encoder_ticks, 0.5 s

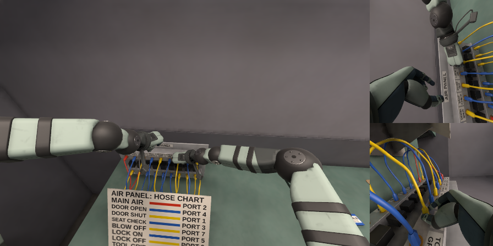R joints 103 12 56 87 8 1 -114, 564 92 1036, 53 14 -84, -10 99 11, 2, tips 14 28 104, 14 48 106, 6 38 53, -9 36 47. L joints 155 36 41 128 43 10 -55, 497 180 1205, 35 32 -88, -77 63 -8, 17, tips 12 -19 105, 13 -60 105, 5 -36 62, -8 -34 55. Torso joints 843. Base. Camera 140 10 1594, 81 9 -58, 11 -99 0
3220,2183,2684,3034,2138,2056,753,2,14,28,104,14,48,106,6,38,53,-9,36,47,3810,2461,2512,3500,2538,2166,1425,17,12,-19,105,13,-60,105,5,-36,62,-8,-34,55,843,0,0,2048

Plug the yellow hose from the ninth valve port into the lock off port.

3225,2187,2682,3055,2138,2075,756,0,11,49,95,18,23,94,5,38,53,-9,36,47,3813,2462,2513,3504,2540,2166,1428,17,12,-18,105,13,-60,105,5,-36,63,-8,-34,54,843,0,0,2048
